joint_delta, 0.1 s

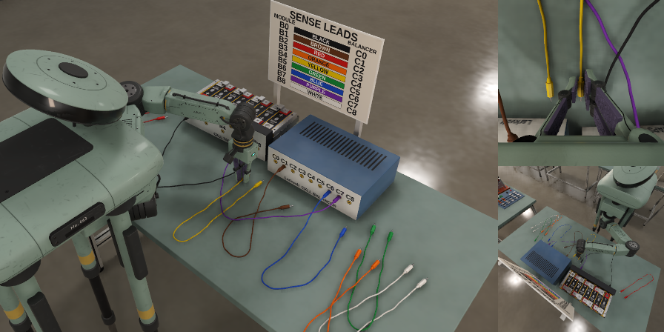R joints -57 104 84 123 -105 -87 -67, 623 -42 17, 0 0 -100, -2 100 0, 12. Torso joints 564. Base. Camera -273 -847 1138, 56 49 -67, 66 -75 0

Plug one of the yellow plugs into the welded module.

R500499502500502501500488 B500500500
